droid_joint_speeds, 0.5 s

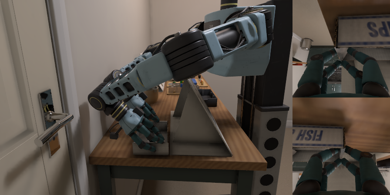R joints 70 -8 -92 50 -71 97 -29, 359 77 40, -63 3 -77, -5 -100 0, 2, tips 18 -8 129, 19 10 130, -19 6 130, -19 -5 129. L joints 78 40 -105 80 -71 107 -59, 358 256 44, -72 12 -68, -16 -99 0, 16, tips 19 21 132, 19 -11 132, -19 -7 132, -19 8 131. Torso joints 704. Base. Camera 390 858 359, -1 -96 -27, -100 2 -4

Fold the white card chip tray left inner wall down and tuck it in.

[0.00, 0.00, 0.00, 0.00, 0.00, 0.00, 0.00, 1.00, 0.000, 0.000, 0.000, 0.000, 0.000, 0.000, 0.000, 0.000, 0.000, 0.000, 0.000, 0.000, 0.00, 0.00, 0.00, 0.00, 0.00, 0.00, 0.00, 1.00, 0.000, -0.064, -0.037, 0.000, 0.091, -0.077, 0.000, 0.078, -0.076, 0.000, -0.078, -0.074, 0.000, 0.000, 0.000, 0.000]
